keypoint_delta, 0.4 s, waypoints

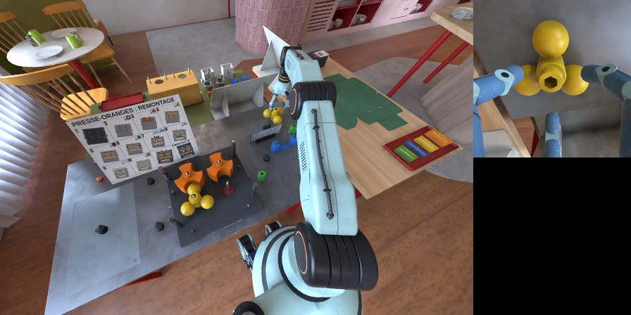R 227 586 713, 0 100 0, -95 0 31, 69, tips 0 -43 146, 37 21 146, -37 22 146. Base. Camera 1489, 0 85 53, 100 0 0

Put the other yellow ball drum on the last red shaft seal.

R502508501492500504508500500t500505499i493496499m506496499 B500500500
